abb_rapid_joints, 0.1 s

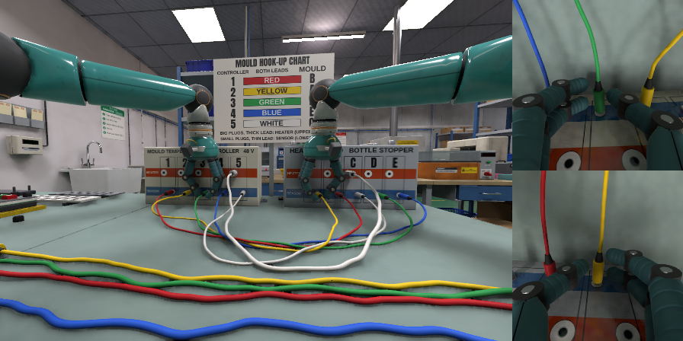R joints 112 51 -67 80 84 -92 -41, 625 -130 46, 13 -1 -99, -8 100 -2, 18, tips 0 -18 145, 12 17 146, -12 17 147. L joints 112 57 -70 80 88 -89 -49, 632 175 46, 13 0 -99, 13 99 1, 19, tips 0 18 145, 12 -18 146, -12 -17 146. Torso joints 356. Base. Camera 182 6 126, 100 6 -5, 6 -100 0
T_ROB_R: MoveAbsJ [111.8,50.9,-67.2,79.7,84.3,-91.9,-41.5], vmax, fine, tool0;
T_ROB_R: g_MoveTo 18.2;
T_ROB_R: Set_thumb [0.0,-18.2,145.1];
T_ROB_R: Set_index [11.5,17.0,146.2];
T_ROB_R: Set_middle [-11.5,17.2,146.7];
T_ROB_L: MoveAbsJ [112.3,56.8,-70.4,79.6,87.8,-88.7,-49.3], vmax, fine, tool0;
T_ROB_L: g_MoveTo 18.7;
T_ROB_L: Set_thumb [0.0,18.4,145.3];
T_ROB_L: Set_index [11.5,-17.7,146.3];
T_ROB_L: Set_middle [-11.5,-17.2,146.3];
Set_torso [356.2];
Set_base [0.0,0.0,0.0];

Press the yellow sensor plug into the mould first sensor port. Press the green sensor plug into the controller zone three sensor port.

T_ROB_R: MoveAbsJ [111.8,50.9,-67.2,79.7,84.3,-91.8,-41.5], vmax, fine, tool0;
T_ROB_R: g_MoveTo 18.5;
T_ROB_R: Set_thumb [0.0,-18.5,145.1];
T_ROB_R: Set_index [11.5,16.9,146.2];
T_ROB_R: Set_middle [-11.5,17.0,146.5];
T_ROB_L: g_MoveTo 19.1;
T_ROB_L: Set_thumb [0.0,18.4,145.1];
T_ROB_L: Set_index [11.5,-17.9,146.7];
T_ROB_L: Set_middle [-11.5,-17.9,146.4];
